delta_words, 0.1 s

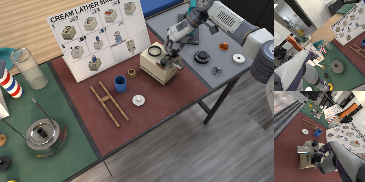R 163 659 630, -1 100 0, -97 0 -26, 17, tips 15 31 124, 24 63 126, 6 64 125, -10 40 59, -21 40 54. L -310 385 202, 0 100 0, 54 0 -84, 96, tips 15 12 123, 21 -106 124, 4 -106 125, -13 -107 122, -28 -104 102. Camera 794, 0 84 54, 100 0 0

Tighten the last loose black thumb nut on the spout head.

R right 0 cw 3 close 15t500509497i499494499m500495498r500501498l500501499 L right 0
